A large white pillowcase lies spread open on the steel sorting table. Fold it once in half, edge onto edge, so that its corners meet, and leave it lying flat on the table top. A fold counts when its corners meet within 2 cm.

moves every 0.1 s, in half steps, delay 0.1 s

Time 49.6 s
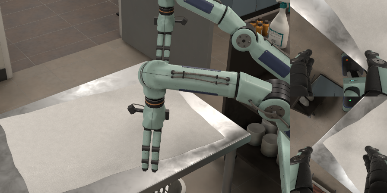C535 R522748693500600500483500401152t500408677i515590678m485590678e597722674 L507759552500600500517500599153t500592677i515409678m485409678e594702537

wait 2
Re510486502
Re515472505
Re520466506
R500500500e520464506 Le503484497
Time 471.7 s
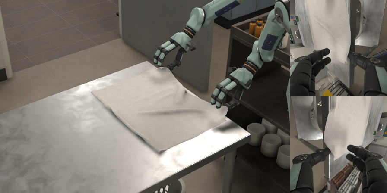C535 R522788730439566457446425462050t500463676i515535678m485536678e636693741 L578787649439567457554575538049t500536676i515465678m485465678e624672623

hold
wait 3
Lt500492500i500509500m500509500
Lt500485500i500513499m500512499
Lt500483498i500516496m500516496
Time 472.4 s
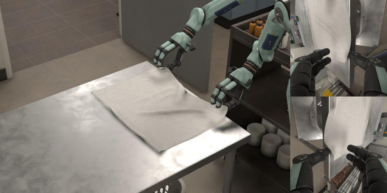C535 R522788730439566457446425462050t500463676i515535678m485536678e636693741 L578787649439567457554575538043t500533677i515468678m485468678e624671623

Lt500482497i500516496m500516496
Lt500482495i500515496m500514496
Lt500483496i500513497m500512497
Lt500484495i500512496m500512496
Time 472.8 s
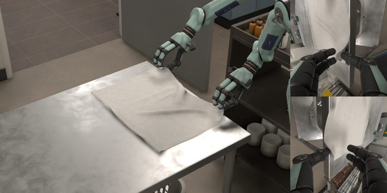C535 R522788730439566457446425462050t500463676i515535678m485536678e636693741 L578787649439567457554575538003t500512673i515487674m485486674e624671623

Li500512496m500512497
Lt500493498i500512496m500512497
Lm500510496
Lm500509496
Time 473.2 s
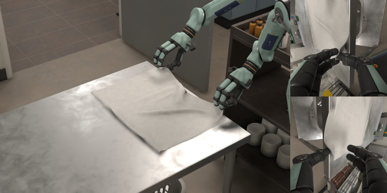C535 R522788730439566457446425462050t500463676i515535678m485536678e636693741 L578787649439566457554575538000t500507673i515492674m485493673e624671623

hold
Lt500492496
hold
Rt500513501i500491502m500491502
Rt500517499i500484497m500484497
Rt500517498i500483496m500483496
Rt500520495i500483495m500483495
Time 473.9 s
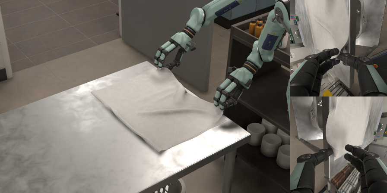C535 R522788731439566457446425462025t500475677i515522676m485522676e636693741 L578787649439566457554575538000t500508674i515492674m485494673e624671623

Rt500520494i500486496m500486496
Rt500517494i500487496m500487496
Rt500514496i500487496m500488496 L500500500
Rt500508498i500488496m500488496
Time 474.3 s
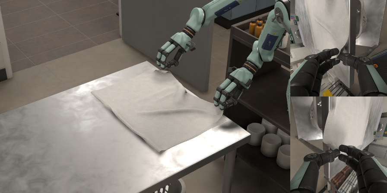C535 R522788730439566457446425462000t500495671i515508672m485508672e636693741 L578787649439566457554575538000t500508674i515492674m485494673e624671623

hold
Rt500505498
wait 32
R503496500t500486504i500512505m500512505
R504494502t500483504i500515505m500515505
